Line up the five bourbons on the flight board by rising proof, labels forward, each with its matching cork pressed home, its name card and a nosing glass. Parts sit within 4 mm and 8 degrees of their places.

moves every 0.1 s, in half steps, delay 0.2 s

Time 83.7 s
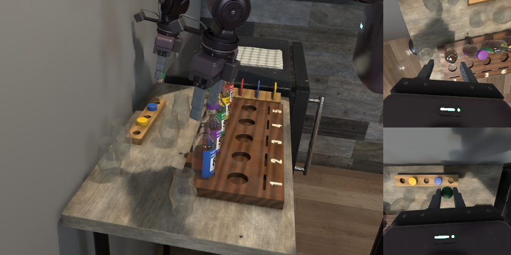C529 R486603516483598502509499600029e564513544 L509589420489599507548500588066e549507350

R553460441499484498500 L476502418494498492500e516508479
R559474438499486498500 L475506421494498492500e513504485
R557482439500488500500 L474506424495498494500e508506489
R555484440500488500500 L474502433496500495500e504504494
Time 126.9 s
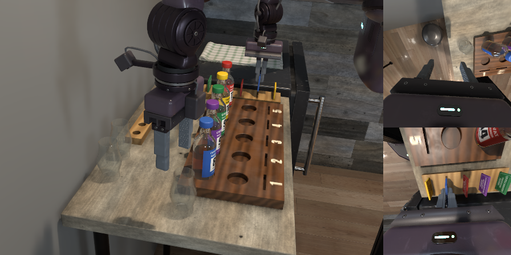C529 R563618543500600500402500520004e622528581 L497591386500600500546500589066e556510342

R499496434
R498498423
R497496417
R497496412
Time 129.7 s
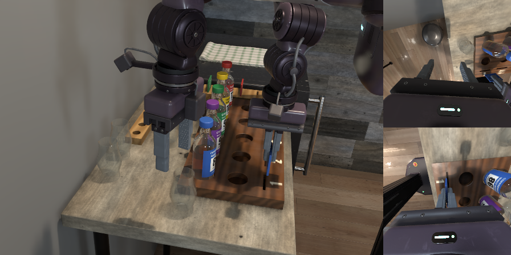C529 R548618424500600500402500520004e553520491 L497591386500600500546500589066e556511342

R503516501
hold
R504500503
hold
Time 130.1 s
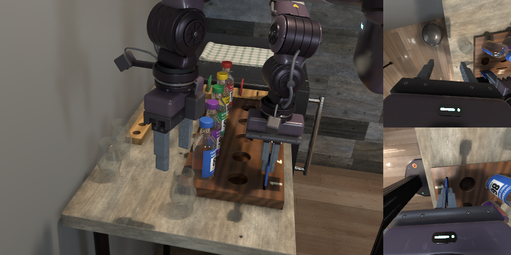C529 R548623423500600500402500520004e553524491 L497591386500600500546500589066e556510342

hold
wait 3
R502500504
hold
R504498503
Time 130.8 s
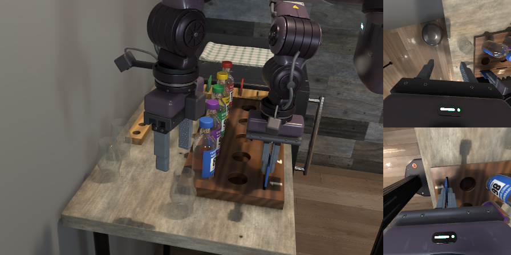C529 R548623423500600500402500520004e553524491 L497591386500600500546500589066e556510342

hold
hold
R501500502
R500502500500502500500
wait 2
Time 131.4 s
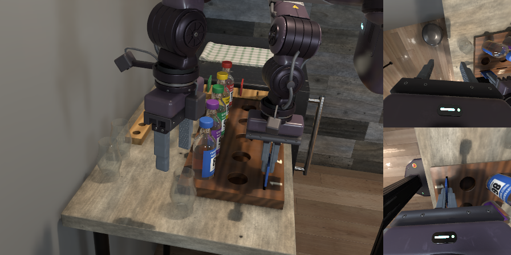C529 R548623423500600500402500520004e553524491 L497591386500600500546500589066e556510342

R501502502
R501504502
R503504501
R503504501
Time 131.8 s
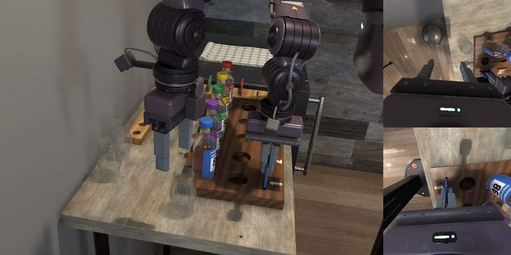C529 R548624423500600500402500521004e553524491 L497591386500600500546500589066e556510342

hold
hold
hold
R504502503
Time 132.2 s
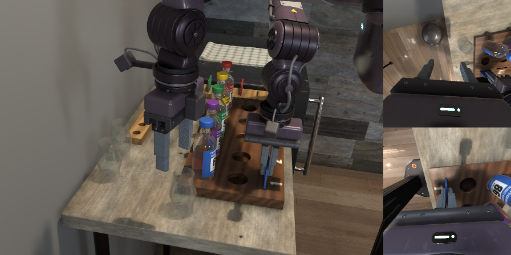C529 R548625423500600500402500521004e553525490 L497591386500600500546500589066e556510342

R504504503
R503504501
R501504502
hold
hold
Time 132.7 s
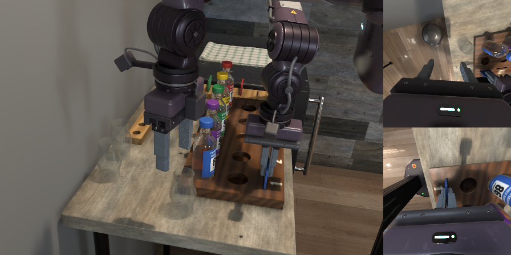C529 R548626423500600500402500521004e553526490 L497591386500600500546500589066e556510342

hold
R503502501
R503506501e500516496
R503508501e499520498
R502508504e500520500
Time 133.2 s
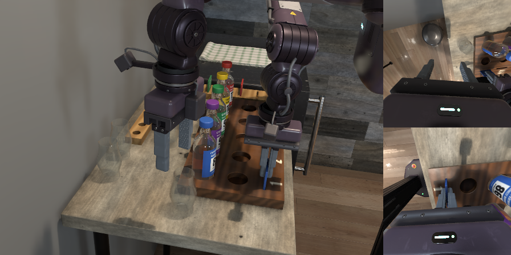C529 R548627423500600500402500521004e553527490 L497591386500600500546500589066e556510342

R502506504e500514500
R503504501e501510497
hold
R503502501
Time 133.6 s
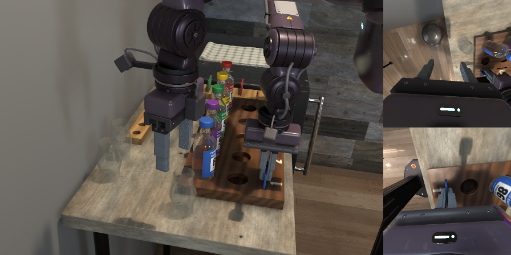C529 R548628423500600500402500521004e553530491 L497591386500600500546500589066e556511342

hold
hold
R503502501500500500520
hold
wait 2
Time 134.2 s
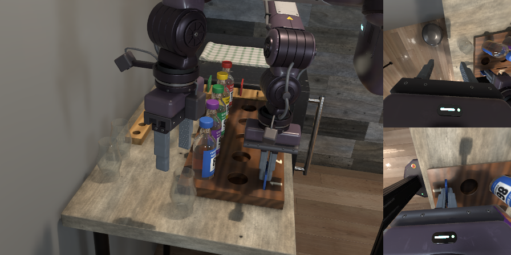C529 R548628423500600500402500521004e553530491 L497591386500600500546500589066e556511342

hold
hold
hold
hold
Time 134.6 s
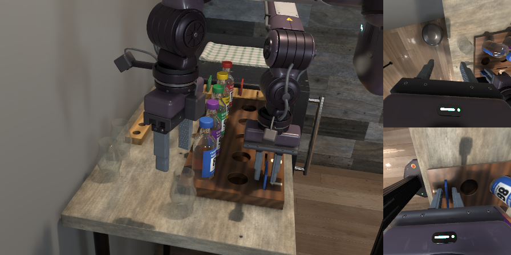C529 R548629423500600500402500521024e553530491 L497591386500600500546500589066e556511342

hold
R501492502
R501484502
R503470501
R504458503
R504452507
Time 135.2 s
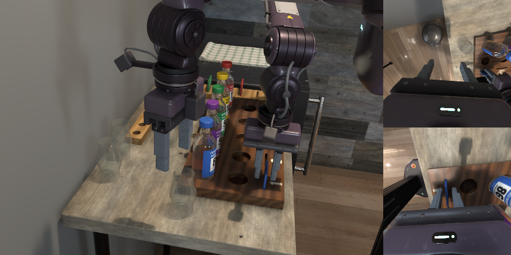C529 R547626423500600500402500521024e552528491 L497591386500600500546500589066e556511342

R503454514e502462513
R505464529e503454521
R510478544e500468536
R515488562
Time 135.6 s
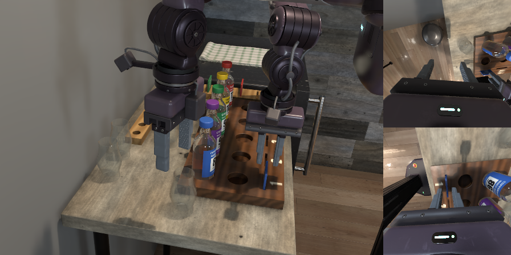C529 R547616425500600500402500521024e553520495 L497591386500600500546500589066e556511342

R518494574
R518500582e507470565
R518500587e513464567
R521498588e514480573
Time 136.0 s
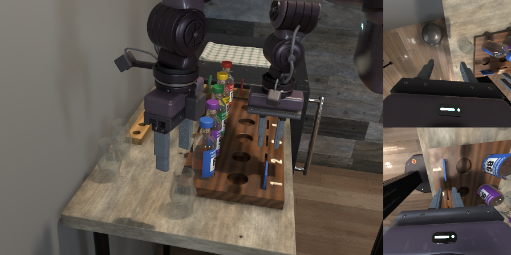C529 R551615442500600500402500521024e553515509 L497591386500600500546500589066e556510342

R524498586
R522498587
R519500589
R518500587
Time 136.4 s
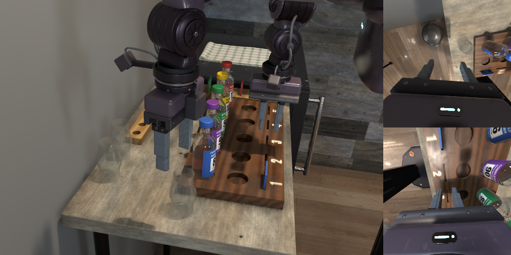C529 R554614458500600500402500521024e557512527 L497591386500600500546500589066e556510342

R519500584e540490572
R517498585e545492574
R518496587e553508581
R519496589
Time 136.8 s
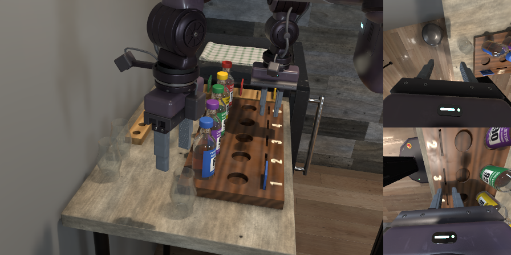C529 R558614478500600500402500521024e565511545 L497591386500600500546500589066e556510342

R519498589
R518498587
R520500586
R521500588e586508558
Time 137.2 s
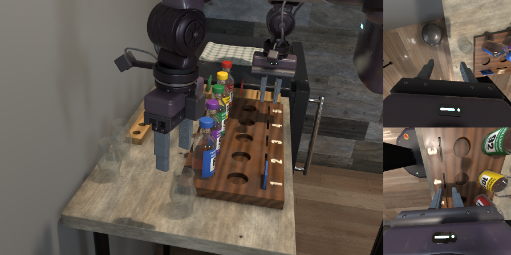C529 R561614497500600500402500521024e581513563 L497591386500600500546500589066e556511342

R519498589e592510551
R518498587
R517500585
R503500583
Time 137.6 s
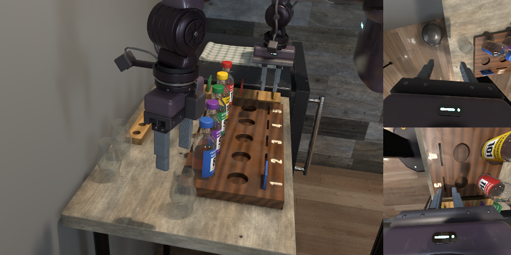C529 R565614516500600500402500521024e602516576 L497591386500600500546500589066e556510342

R486500580
R467500574
R448500563
R433500550e462480490
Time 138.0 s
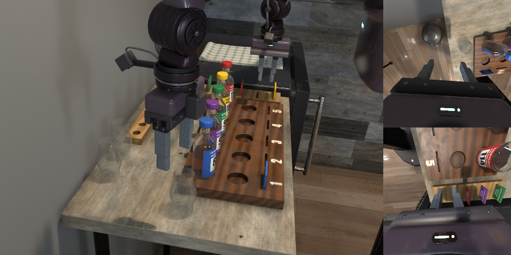C529 R563614535500600500402500521024e616522580 L498591386500600500546500589066e556510342

R425500539
R427498533
R439504530
R455516522
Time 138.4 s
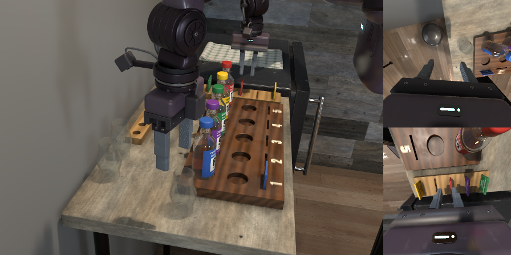C529 R548614545501600500402501521024e607518577 L497591386500600500546500589066e556511342

R468526516
R482534509e473520495
R495540503e481526498
R500540500e486526498
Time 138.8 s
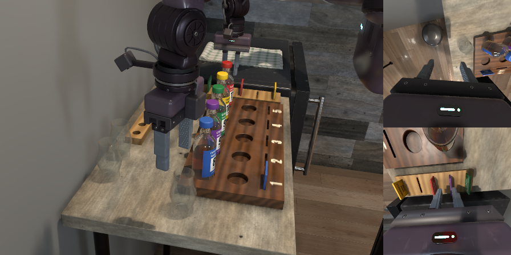C529 R538620550501600500402501521024e600520575 L497591386500600500546500589066e556511341

R502536499
R502526499
R502516499
R504508498e496512500
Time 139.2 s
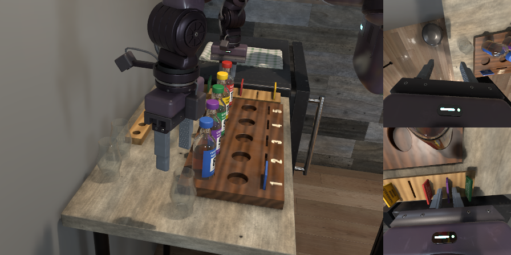C529 R537628550500600500402500521024e598524575 L497591386500600500546500589066e556511341

R502502499
R503500501
hold
hold
